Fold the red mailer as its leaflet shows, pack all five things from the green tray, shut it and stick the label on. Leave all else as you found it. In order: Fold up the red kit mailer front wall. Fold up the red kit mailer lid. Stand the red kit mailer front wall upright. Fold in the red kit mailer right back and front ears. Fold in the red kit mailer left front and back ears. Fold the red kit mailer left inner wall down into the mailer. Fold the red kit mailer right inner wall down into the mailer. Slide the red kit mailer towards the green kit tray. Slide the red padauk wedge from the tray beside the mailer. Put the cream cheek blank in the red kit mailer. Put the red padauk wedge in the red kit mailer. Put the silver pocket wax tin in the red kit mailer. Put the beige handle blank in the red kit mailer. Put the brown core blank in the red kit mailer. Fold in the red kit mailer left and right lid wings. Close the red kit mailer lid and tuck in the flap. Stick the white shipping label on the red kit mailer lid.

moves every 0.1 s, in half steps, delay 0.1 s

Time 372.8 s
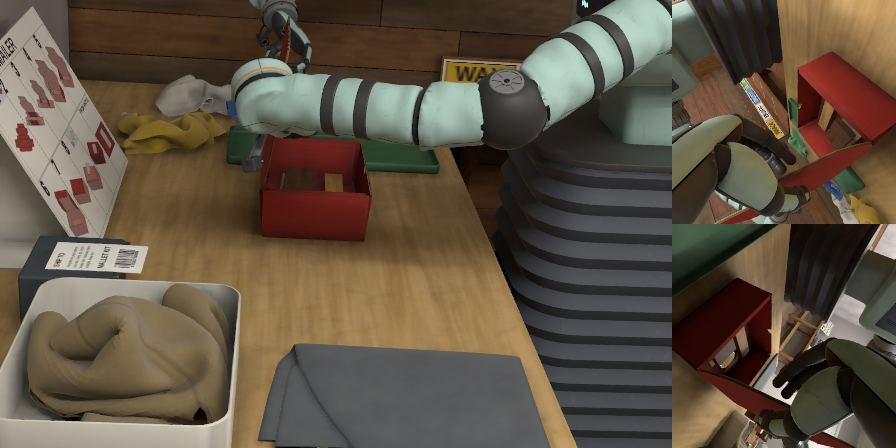C524 R486617673463546419592510463023t513522604i518558605m503556605e543558725 L489618593455544578411488456022t513478605i518444605m503443605e558586532

Rt500504500i500496500m500495500 Lt500496500i500505500m500505500
Rt500504500i500496500m500495500 Lt500495500i500505500m500505500
Rt500504500i500496500m500495500 Lt500495500i500505500m500505500
Rt500504500i500496500m500495500 Lt500495500i500506500m500505500
Rt500504500i500496500m500494500 Lt500495500i500506500m500505500
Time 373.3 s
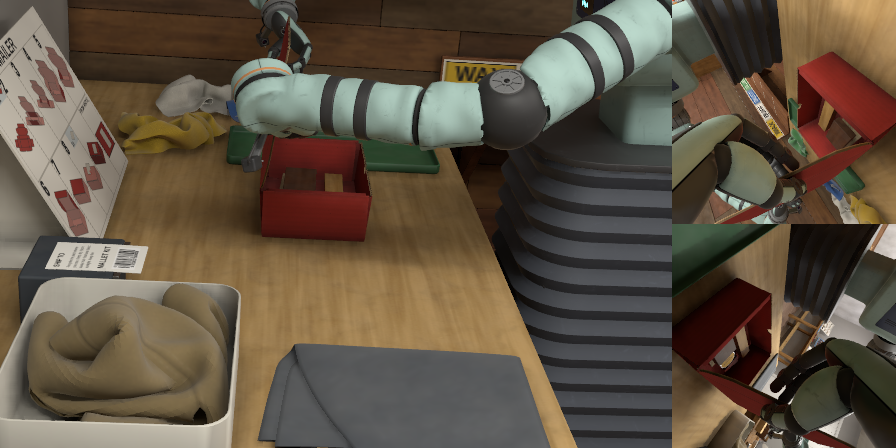C524 R486617673463546419592510463010t513528604i518552605m503548606e543558725 L489618593455544578411488456007t513471605i518451606m503451605e558586532

Rt500504500i500495500m500494500 Lt500495500i500506500m500505500
Rt499500500i500495500m500500499 Lt500495498i500503498m500502499
Ri500495500 Lt501487495i499507496m501504497
Ri500495500 Lt502480491i499511494m501506496
Rt501509497i500496498m500495498 Lt502480491i499512494m501507496
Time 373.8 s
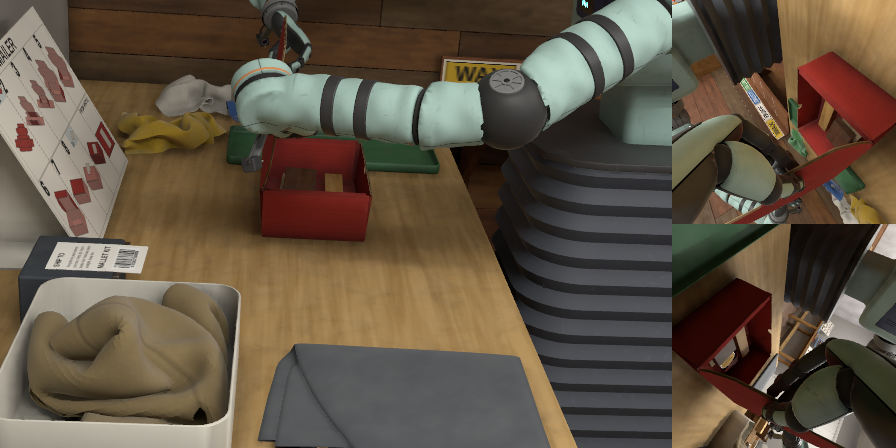C524 R486617673463546419592510463005t513528605i518545606m503547605e543558725 L489618593456544578411488456000t513467604i518456605m504453605e558586532

Rt502517494i499492496m501492498 Li499512494m500508496
Rt503523491i499490494m501490497
Rm501490496
Rt502520492 Li497511495
Rm500490495
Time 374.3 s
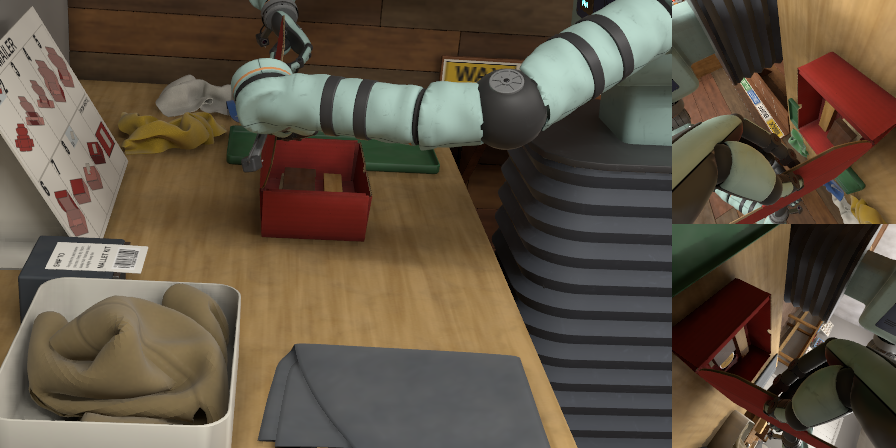C524 R486617673463546419593510463000t513532604i519542604m504545606e543558725 L489618593456543578411489456000t513467604i520457604m503454605e558586532

hold
hold
hold
R504496501500506497500 L506498499500494497500t503480491e506512502
R507496500500510497500 L508498499500490497500
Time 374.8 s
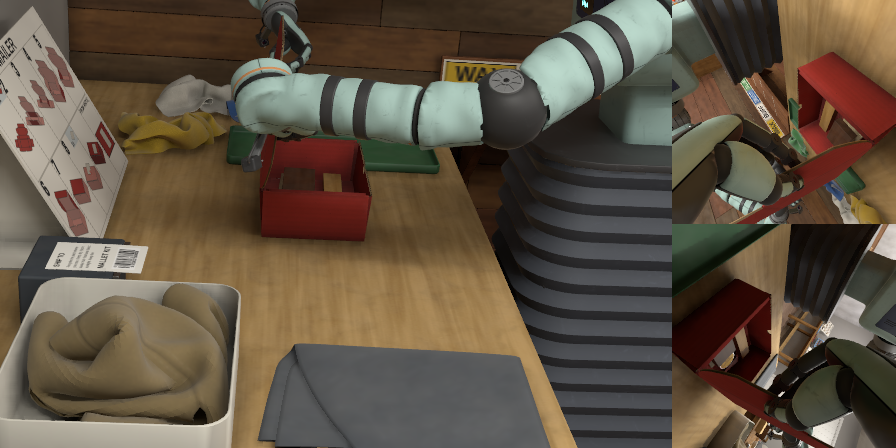C524 R486617673463546419592510463000t512532604i519542604m502545606e543558725 L489618593455544578411489455000t513467604i521457604m503454605e558586532

R513496500498514499500e510488517 L512500501501486498500
R516496499498516499500i498492496m502489494 L514500501503484500500
R517496498498516499500 L516500502503484500500
R517498498497518500500 L516500505502482501500
R518498496497520500500 L518500506502480501500
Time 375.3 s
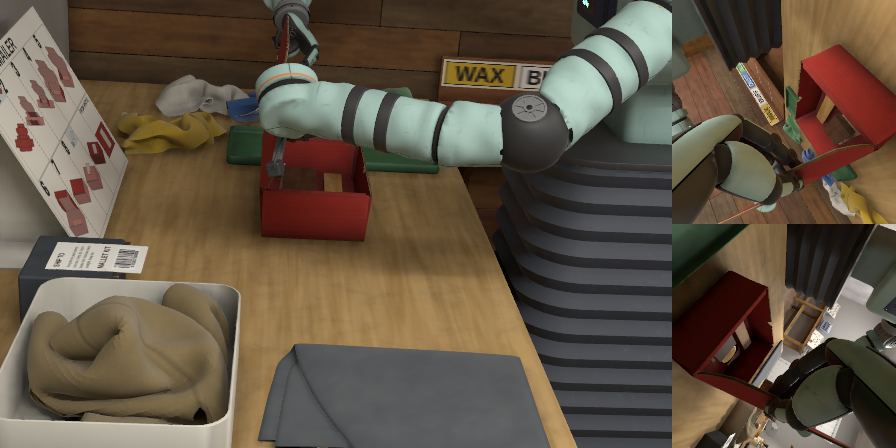C524 R489617673453545424587508451000t512532604i517542604m505545606e547555730 L492618593446543572418491444000t513467604i521458604m503454605e565591529

R519496492498520499500 L517500508503480500500
R519496492498520499500 L517498508503480500500t504480491i495511495m501508496
R517498490497520500500 L516498509503480500500
R517498488497520500500 L516498512504480501500
R517496488498520499500 L515498514504482501500i502509496m500506497
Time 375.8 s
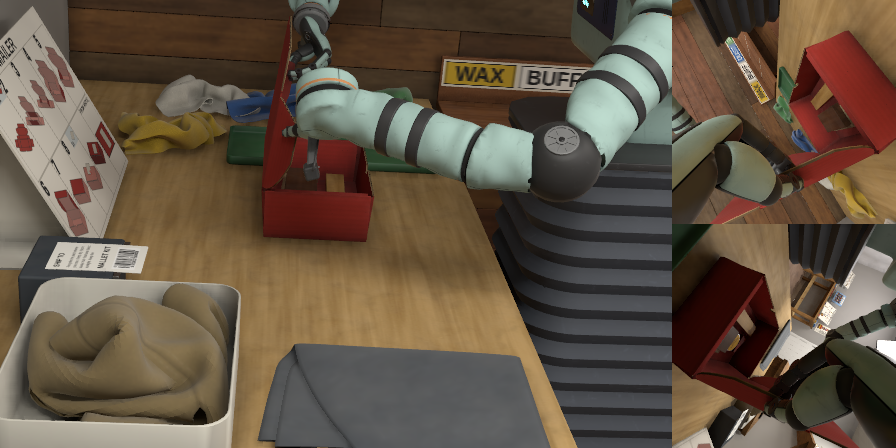C524 R492618672441544433577507436000t512532604i517541603m506544605e554553739 L495618594434543562429492430000t513467604i515458604m504455604e574598524

R517498488498520499500t503520491i500494497 L514498515503482500500
R514498485497518500500 L514498515503480500500
R512498484497518500500 L515498516504480501500
R512498484497520500500 L512500517503480502500t503479491i499511495
R512498484497520500500 L510500517502480501500
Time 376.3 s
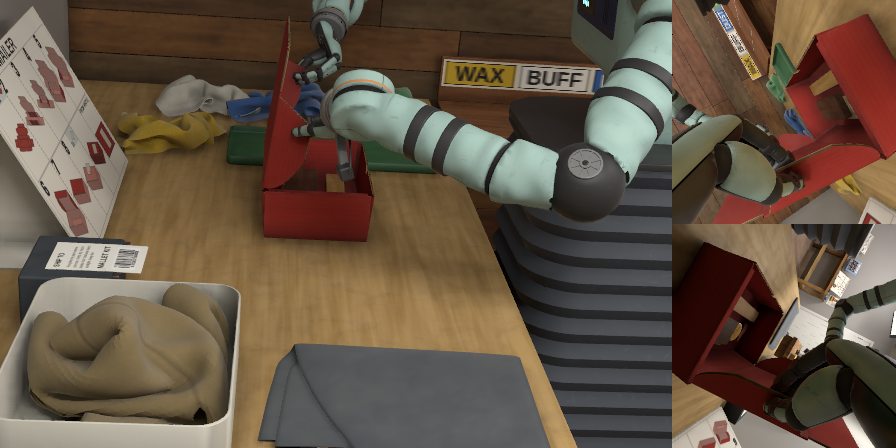C524 R495618669428543446562505422000t513532604i518542604m506543605e559553744 L498619597423541548445494417000t514467604i518457605m504456604e581604523

R512498484497518500500m499490494 L510500517503480500500
R509496482497518500500 L508500519503482500500i495512494m500504498
R507496480497520500500 L506500519503482500500
R507498480497520500500 L506502519503480500500
R507498480499520502500m497490494 L506502519502480501500
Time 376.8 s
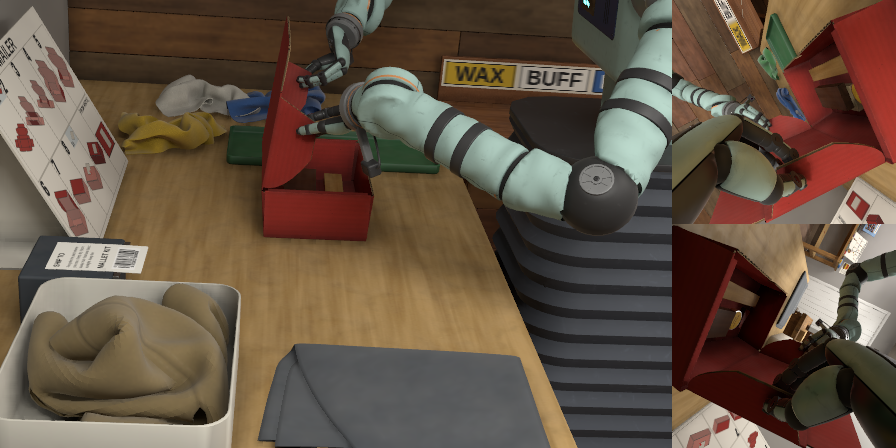C524 R497618665419543459546503411000t514533604i518543604m507543605e563558747 L499619601415540534461496408000t515468604i523458604m504457603e586608525

R507496480496518502500 L504502521502482501500
R505496484496516502500 L503500520503484500500
R504496485499514502500 L502500517501486498500t501478490i494513493m500502499
R502496487499512502500 L502500514500488500500
R502496487497510500500 L502500511500490500500i496513493
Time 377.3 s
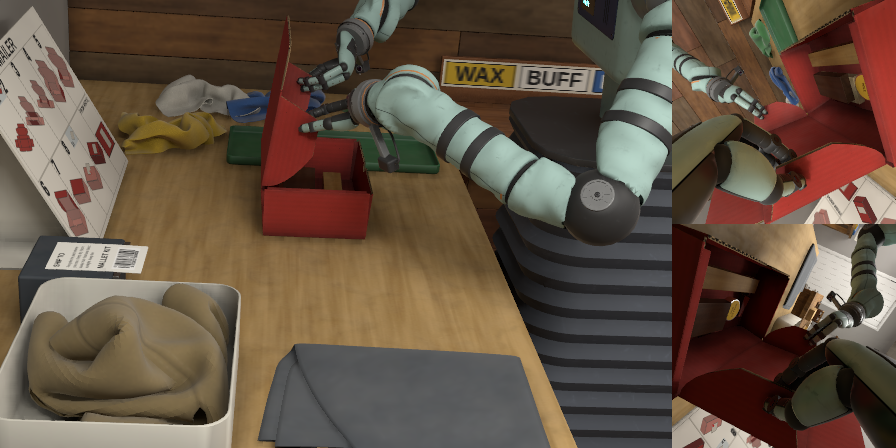C524 R498619662414542472532502405000t515533604i518544604m505542604e568570749 L500619605410539520477497403000t515467604i519457605m504457604e589614530

R503496490497508500500 L501496508500492500500t503479490i500511495
hold
R504496495499502502500
Lt502480491i498514494
hold
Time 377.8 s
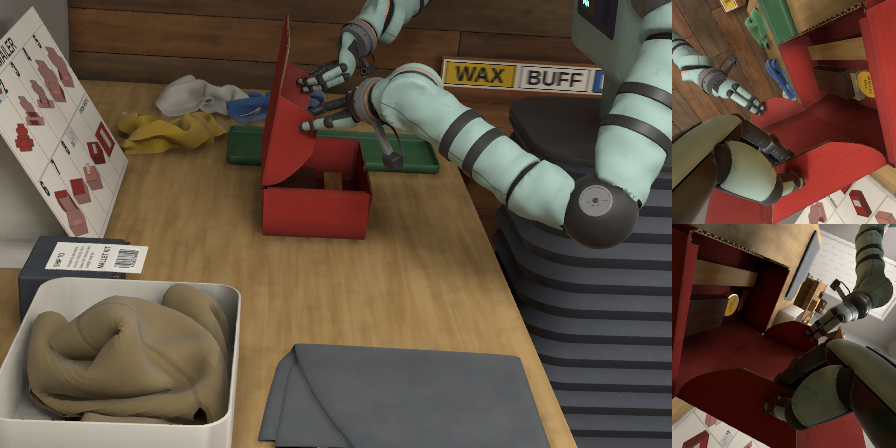C524 R498618661412542477526501404000t515533604i518545604m505542604e570576748 L499619606409539516482497402000t515466604i519456605m504456604e590616534

hold
R504498498 L505500504502500501500
R508500499499498504500 L509502504500500503500
R511502498 L512504504499500504500
R513504500500500507500t500518492i498490496 L514506505499500504500
R516506499500500507500 L516508505500502507500
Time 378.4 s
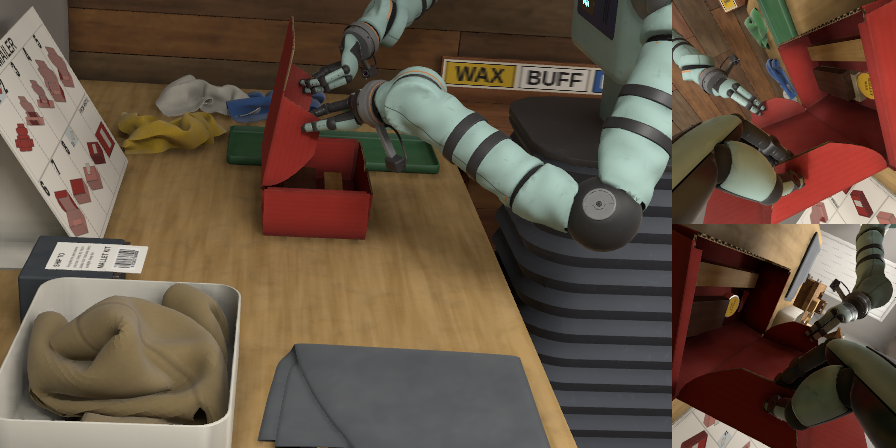C524 R499619661412540476527501404000t515533604i518545605m505542604e572577749 L500619606409538516482498402000t515466604i519456605m504456604e592617534

R517508498500500507500 L518510506500502507500
R517510498498500509500 L518510506500500507500
R517510498498500509500 L518512503500500507500
R516512499498498509500t500517493i500489495 L516512505500502507500
R514512498500498507500 L515514504498502506500
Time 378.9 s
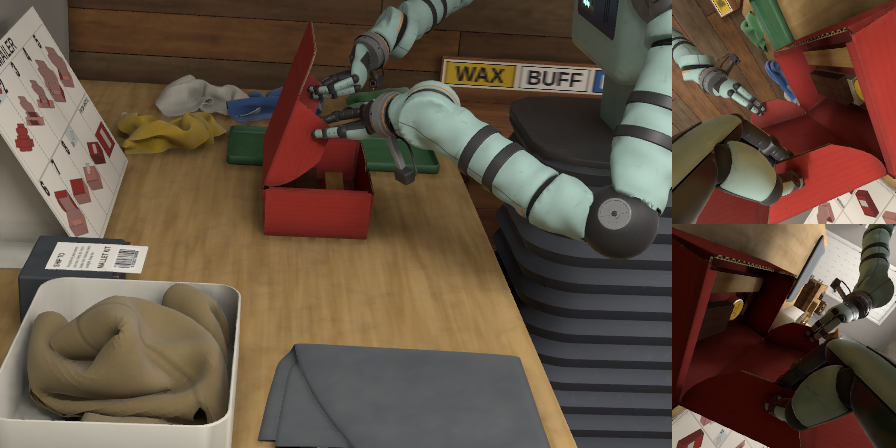C524 R503622661409534476526503404000t514533603i517545605m505542604e578585749 L504622607407532516482496402000t515466604i519456606m504456604e598620535

R513512500500500507500 L513512502498500506500t501480491i497515492m500503499
R511510498500500507500 L512510501498500506500
R511510498500500507500 L512510501500500507500
R510508500 L509510502
R508504499500500503500 L506506502
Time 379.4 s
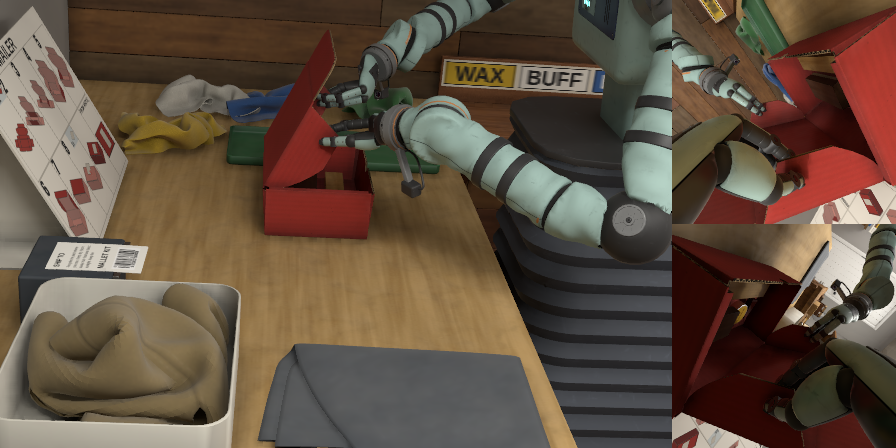C524 R506625661407527476526504404000t514533604i517544605m505542604e584592748 L508625607404525515483494402000t515466604i520456605m504457604e603621535

hold
hold
R503498500
R503500500t500518492 L502502501499502502500
R506506499499500502500 L506510502499502504500
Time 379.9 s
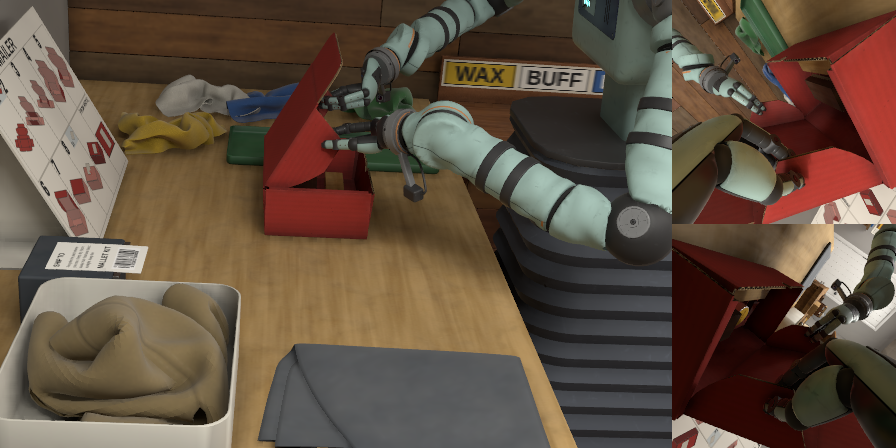C524 R507626661407526476526505404000t514533604i517544605m505542604e585593748 L508626607404524516483494402000t515466604i520456605m504457604e604622535

R511512498498500506500 L509516502498500506500
R511514498500500507500 L510518503498500506500
R511516498500500507500 L510518503498500506500
R510516500500500507500 L509518502498500506500
R508516499500500507500 L509518502500502507500i496516492m500502499
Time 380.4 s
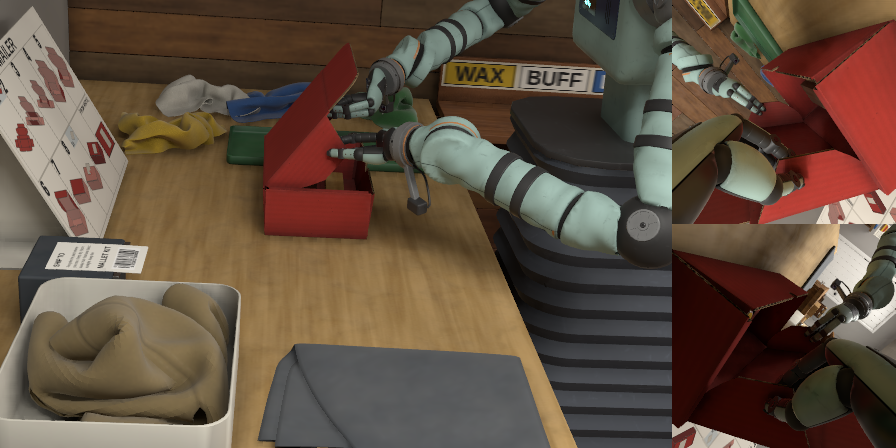C524 R510630662405521476526506403000t513533604i517544605m505542604e589598746 L511629607403518515483493402000t514466604i520456605m504457604e607622535

R508516499500500507500 L509520502500502507500
R508516499500500507500 L509520502498500506500
R507516498500500507500 L506516502499500504500i499515493
R505514496 L506514502499500504500
R506512499499500504500 L506514502499502504500
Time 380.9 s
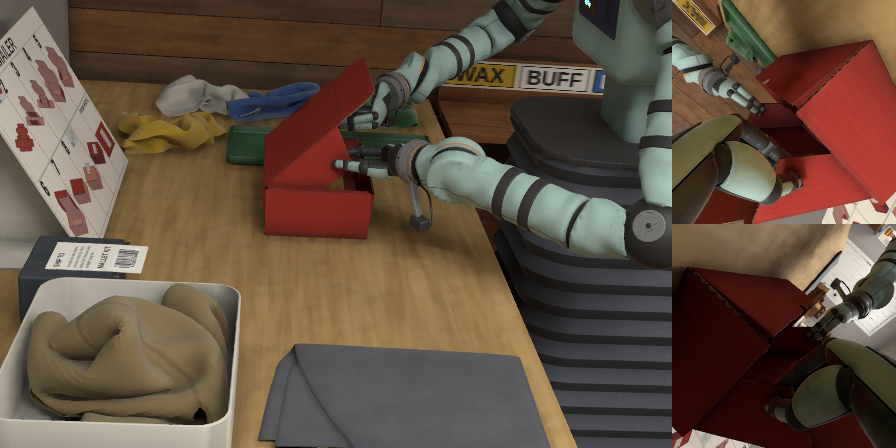C524 R511634661404514476525507403000t513533604i517544605m505541604e595604744 L513633607402512515484492402000t513466604i516455605m503456604e609622534

R506512499501498506500 L505512504499502504500
R504510498 L504510501499500504500
R503506500499500502500
L502502501
R501500498500500500500t499519492i500489495m499493496
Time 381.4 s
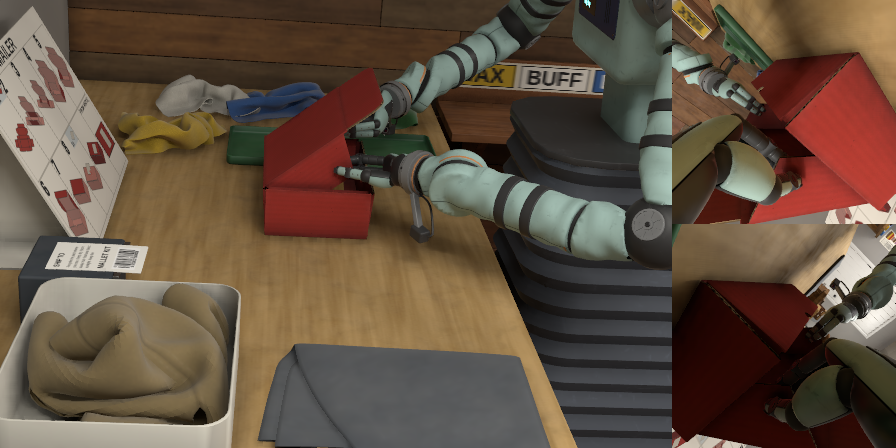C524 R512636662404510476525508403000t513533604i517544605m505541604e598607742 L514636608402508515484491402000t512465603i515455605m503456604e609621532

hold
hold
R502498501t500514494i500491496m501496498 L501498498t502486494i501512495
R499498504t500505498i500497499m501499499 Lt501495499i501504499m500501500
R499498504t500499500i500501500m501500500 L501498496t500501500i500499500m500499500
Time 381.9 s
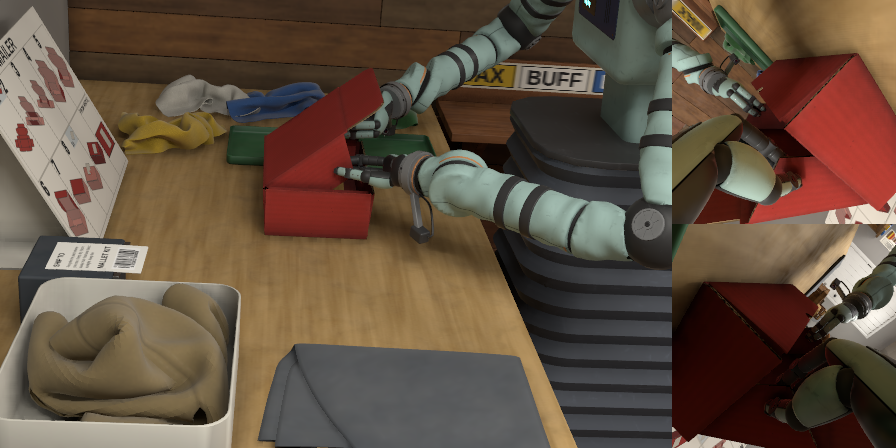C524 R512637662403510476525508403000t512532604i518544605m502541604e598607742 L514637607402508515484490402000t512465603i515455605m503455604e609621532

R499498504t500499500i500502500m500501500 L501498496t500501500i500499500m500499500
R499498504t500499500i500502500m500502500 L501498496t500501500i499498500m500498500
R499498504t501499500i499503500m500503500 Lt501501500i499497500m500497500
Rt501495500i499506500m500507500 Lt501505500i500493500m500494500
Rt501488500i500512501m500512501 Lt501513500i501489500m500489501
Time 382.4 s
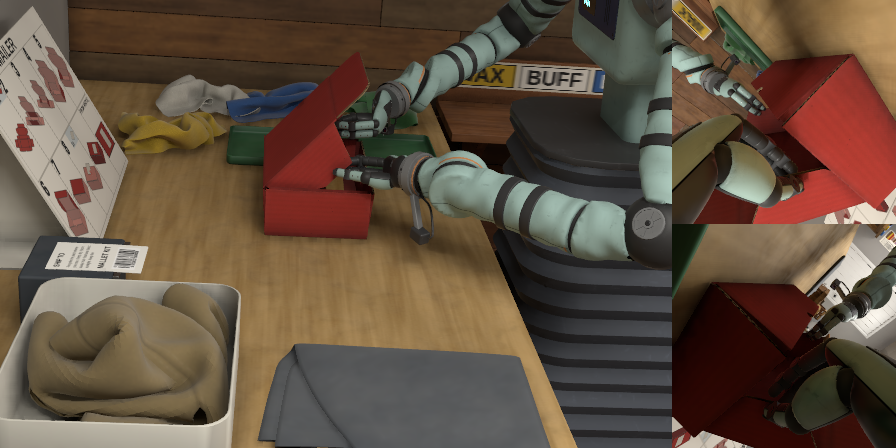C524 R512637663404511476525508404005t512528604i517547605m503545604e598606742 L513637607402508516484490402005t512469604i514452606m503452604e608620531

Rt501487499m500513501 L503498500t501514500i502490500m500489501
Rt500494500i501507500 Lt500508500i502493500
Rm501505501 Li502497500
hold
R507494500498500499500i500501500 L505496496t500502500i501497500m500497500
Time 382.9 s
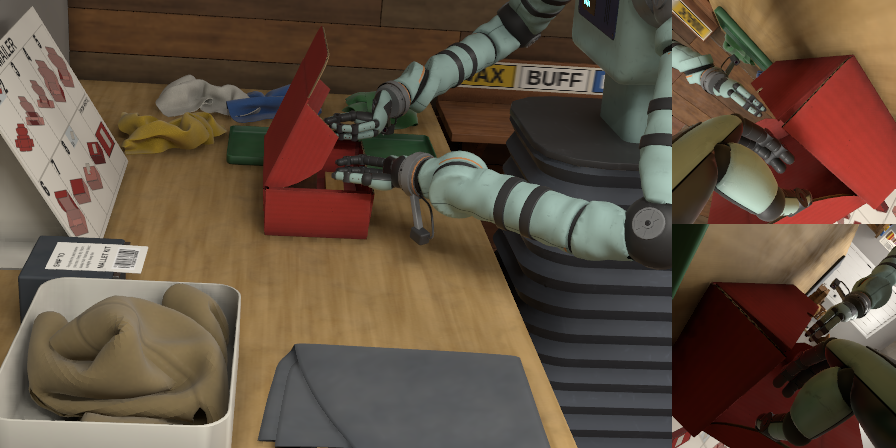C524 R512637663404510476525508404028t513518604i518559605m503559605e598606742 L514637607402508516484490402029t513482604i517440606m503441605e608620531

R525490504494502495500t500501500 L518490483500500497500t500507500i501492500m500492500
R541484506487504490500 L526486469500500493500t500513500i500487500m500487500
R548476503478504486500 L520482460500496483500t500517500i500484500m500484500e525492476
R543470500475504484500 L509480454500494473500t500518501i500483500m500482500
R531470496473506482500 L501480456501494468500t501516499i500487499m500483499
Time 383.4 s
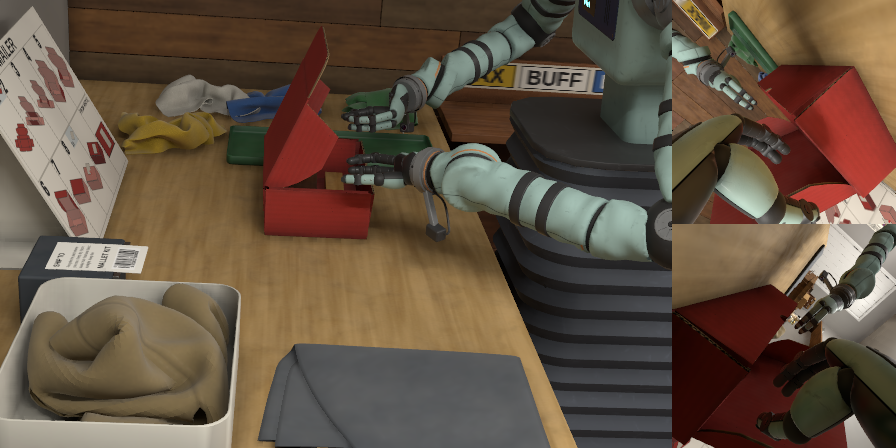C524 R520633664404516476523493403028t513519604i518559605m504559605e605606744 L518635599403518514484492402059t512496605i518424606m503425606e613619527

R519472492472506481500 L496480459501494468500t500511498i500491498m500488499
R513472490470506483500 L492480461501494468500i500494498
R511470488472506481500 L489482464501494468500i500496499
R508470489473506482500 L487484468501494468500
R508470489473506482500 L482484471501494468500
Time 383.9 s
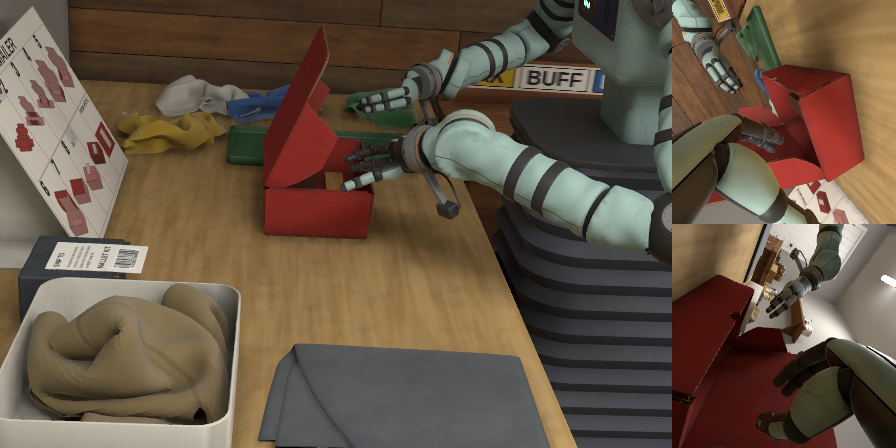C524 R525626662407528476513465407028t513519604i518559605m504559605e612608743 L516631589412547509488497401081t512510603i518411604m503410605e611615522

R507470488473506482500 L475486476501494468500
R507474488473506482500 L469488482500494470500
R507472488473506482500 L465490486500494470500
R510472487473506482500 L463490492501494468500
R510472487472506481500 L461490496501494468500
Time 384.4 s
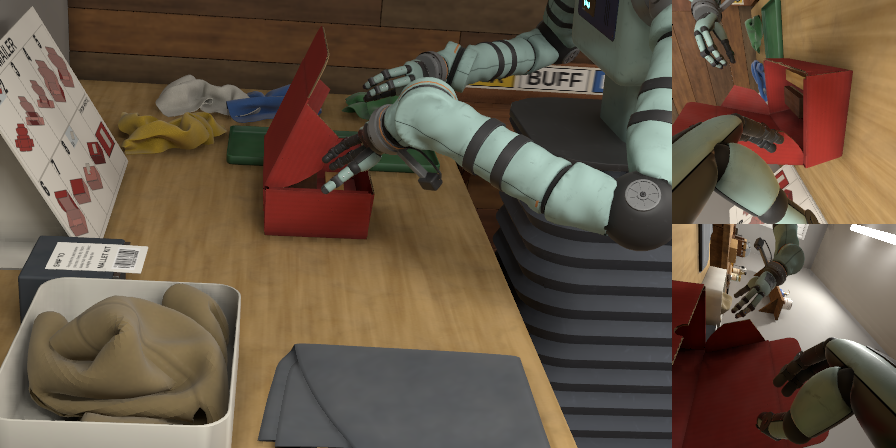C524 R526620659411537473500441419028t513519604i518559605m504559605e617612739 L508630583429571505494501400081t512511603i518411604m503410605e598610520

R507472488472506481500 L456490495501494468500
R504470488473508482500 L455490496501494468500
R504470488473508482500 L454490498501494468500
R502470487473506482500 L457490500501494468500
R500472487473506482500e517528448 L460490507501494468500
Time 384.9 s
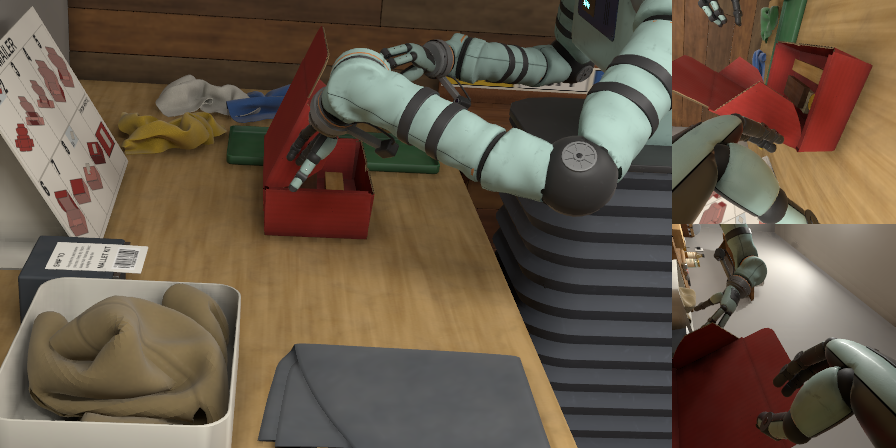C524 R527613656417545468482424438028t513519604i518559605m504559605e623619730 L496629582454589503500504400081t512511603i518411604m503410605e579602523

R498472486472506481500 L460492517500494470500
R496470485470506483500 L461496528498494469500
R494470485473506482500 L462498544498494469500
R494470485473506482500 L464498558500494470500
R492470487472506481500 L471502568500494473500
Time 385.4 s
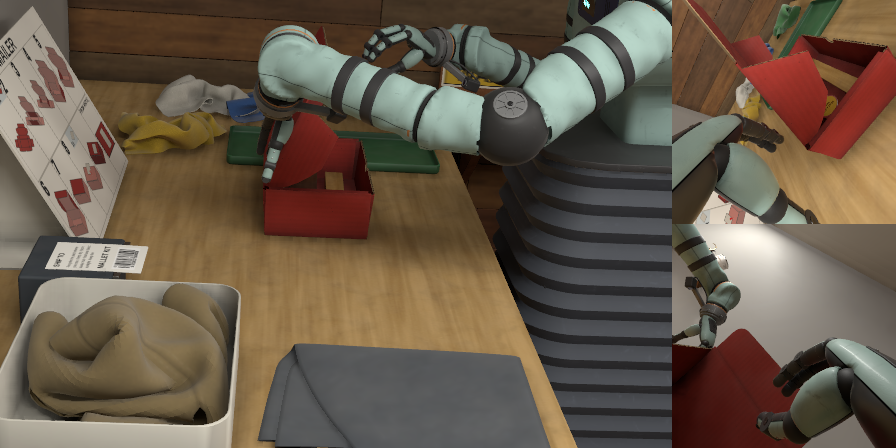C524 R526606651423550460465415461028t513519604i518559605m504559605e626626714 L486629590483599502506503400081t512511603i518411604m503410605e560592536

R491470486472506481500 L478504573501496478500
R491470486473506482500 L488506576501496486500
R492472484473506482500e491510436 L498506576
R492472484473506482500e488506446 L506506575500500500500
R494474485475506484500e487502450 L512504567500500500500
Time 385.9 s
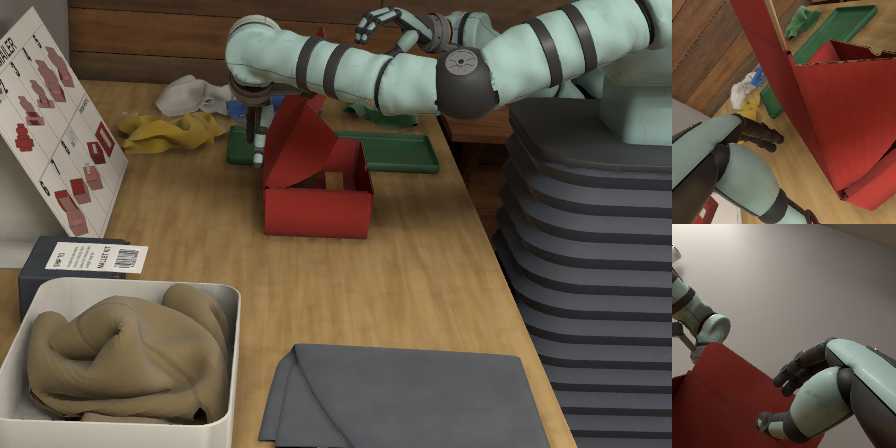C524 R523599647430551450448416486028t513519604i518559605m504559605e626630694 L482632610498600502509502400081t512511603i518411604m503410605e549586556

R496480489482504487500 L515506546
R499486492489502492500e491502476 L516506529
L510502513
R501496498
L503496500
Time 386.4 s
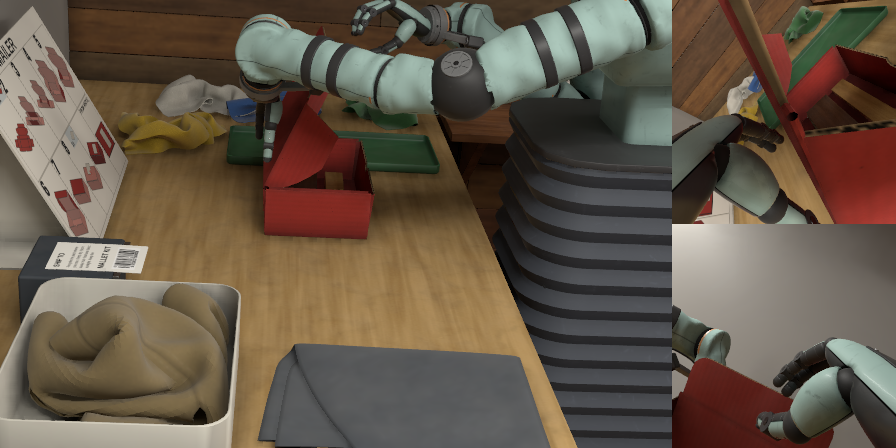C524 R522596644433551446441420498028t513519604i518559605m504559605e624631685 L485634620499600502510502400081t512511603i518411604m503410605e549588562

hold
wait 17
L506498499
L510500500
L510500500
L510500500
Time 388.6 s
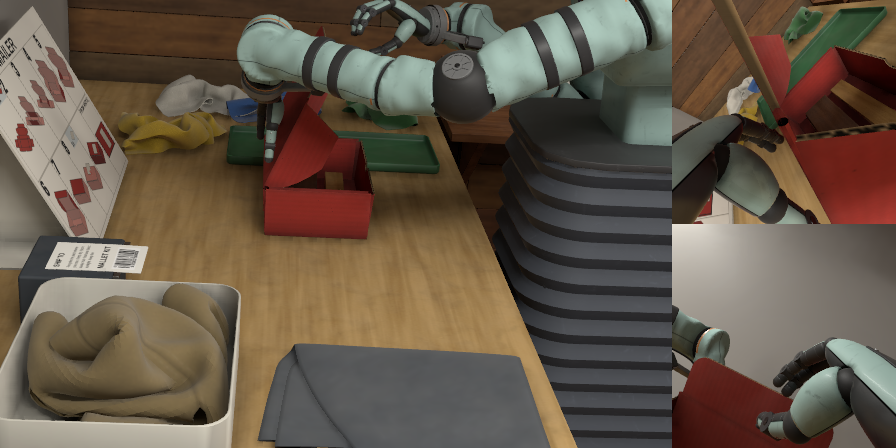C524 R522596645433551446441419498028t513519604i518559605m504559605e623631685 L486634620498600502510502400081t512511603i518411604m503410605e549589561

L507500500
L507500500t501500500
L507500500
L506500502
L504500501
